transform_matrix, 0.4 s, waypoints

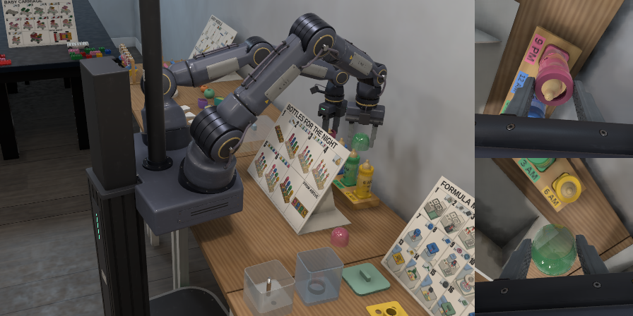R 566 -202 251, 0 0 -100, 72 -70 0, 55. L 670 65 149, -1 -1 -100, 97 23 -1, 48. Base. Camera -496 -1265 954, 44 76 -47, 87 -49 3
right matrix: 0.698 0.716 0.001 0.566 0.716 -0.698 0.001 -0.202 0.001 0.001 -1.000 0.251; gripper: 0.055
left matrix: -0.228 0.974 -0.006 0.670 0.974 0.228 -0.005 0.065 -0.004 -0.007 -1.000 0.149; gripper: 0.048
base: 0.000 0.000 0.000

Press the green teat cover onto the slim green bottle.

right matrix: 0.698 0.716 0.000 0.568 0.716 -0.698 0.000 -0.202 0.000 0.000 -1.000 0.251; gripper: 0.047
left matrix: -0.229 0.973 -0.001 0.670 0.973 0.229 -0.001 0.065 0.000 -0.001 -1.000 0.141; gripper: 0.040
